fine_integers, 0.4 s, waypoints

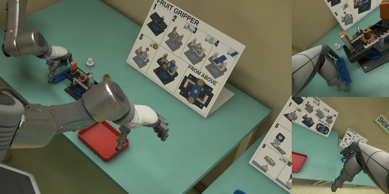R 471 -457 256, 0 0 -100, 100 0 0, 104, tips 9 -10 133, 25 112 135, 7 113 135, -11 113 131. L 444 116 18, 1 1 -100, -93 -38 -1, 66, tips 10 4 134, 16 -108 136, 7 -48 68, -11 -46 61. Base. Camera 93 -1075 1132, 38 60 -70, 89 -45 9
47115,-45702,25629,-22187,-22183,14,10370,877,-990,13309,2489,11225,13492,652,11268,13534,-1138,11308,13134,44387,11601,1845,-26002,17435,-62,6622,958,446,13392,1623,-10802,13558,670,-4791,6758,-1108,-4608,6053,0,0,0

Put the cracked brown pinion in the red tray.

47174,-45724,25595,-22186,-22192,13,10370,877,-986,13311,2491,11222,13493,654,11266,13535,-1140,11305,13136,44391,11661,4923,-26007,17466,-75,7294,863,992,13308,1623,-11203,13457,670,-4719,7783,-1104,-4324,6950,-1,-33,-4
